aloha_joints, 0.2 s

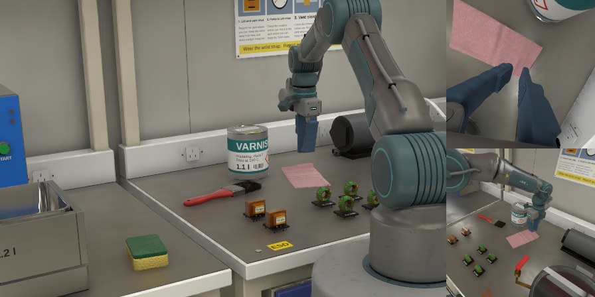R joints -26 48 66 0 64 82, 658 303 64, 2 1 -100, 83 55 3, 16. Torso joints 66. Camera -1033 0 490, 93 29 -24, 30 -95 -4
[-0.449, 0.845, 1.147, 0.002, 1.121, 1.431, 0.18, 0.066]

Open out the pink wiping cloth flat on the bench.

[-0.453, 0.819, 1.182, -0.001, 1.115, 1.092, 0.18, 0.065]
